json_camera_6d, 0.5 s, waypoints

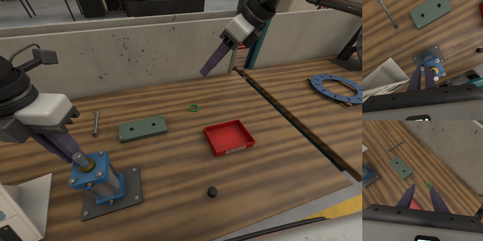R 89 -171 476, -42 38 83, 55 -62 56, 50. L -245 82 342, 0 67 74, 100 4 -4, 12. Base. Camera 499, 0 -67 -74
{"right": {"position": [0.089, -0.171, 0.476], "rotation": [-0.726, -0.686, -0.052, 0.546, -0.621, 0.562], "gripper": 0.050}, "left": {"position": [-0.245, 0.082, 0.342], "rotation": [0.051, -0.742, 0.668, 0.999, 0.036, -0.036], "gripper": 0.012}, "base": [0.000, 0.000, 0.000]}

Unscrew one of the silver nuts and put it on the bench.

{"right": {"position": [0.088, -0.171, 0.476], "rotation": [-0.724, -0.687, -0.059, 0.544, -0.622, 0.563], "gripper": 0.050}, "left": {"position": [-0.246, 0.083, 0.342], "rotation": [-0.857, -0.383, 0.345, 0.515, -0.638, 0.573], "gripper": 0.000}, "base": [-0.001, 0.000, 0.000]}
